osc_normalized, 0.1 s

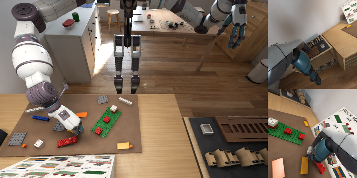R 826 -292 78, 0 0 -100, 67 75 0, 14, tips 22 34 153, 23 81 155, 9 55 82. L 455 544 412, 0 0 -100, -100 0 0, 119, tips 21 13 152, 30 -130 154, 6 -130 154. Base. Camera 1140 -51 748, -66 9 -74, 6 100 6

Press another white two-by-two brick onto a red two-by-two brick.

[-0.068, 0.122, 0.000, -0.004, 0.005, 0.040, 1.00, 0.000, 0.000, 0.000, 0.000, 0.000, 0.000, 0.000, 0.000, 0.000, 0.000, 0.000, 0.000, 0.000, 0.000, 0.000, -1.00, 0.000, 0.000, 0.000, 0.000, 0.000, 0.000, 0.000, 0.000, 0.000, 0.000, 0.000, 0.000]
